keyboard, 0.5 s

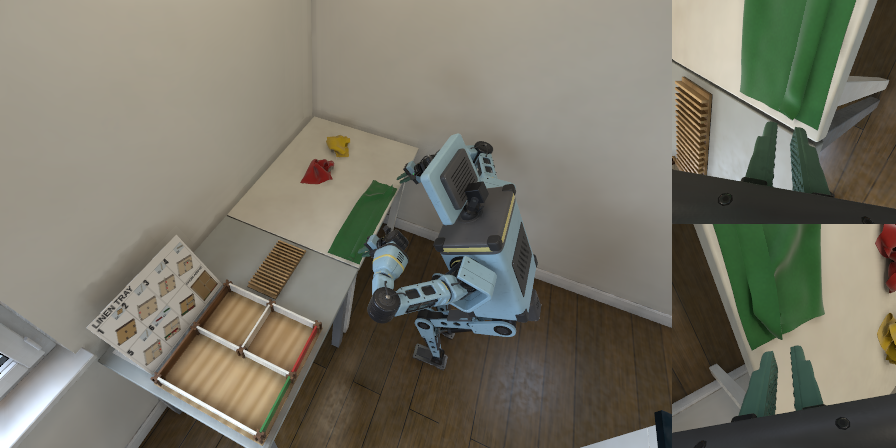R 392 1313 1413, -57 78 26, -71 -63 32, 15. L 169 1312 933, -58 78 26, 70 63 -33, 15. Base. Camera 2191, 3 77 64, 100 -4 0

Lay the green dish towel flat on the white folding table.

R> d3 r23 s2 k3 l7 L> d4 r23 s2 k3 l7
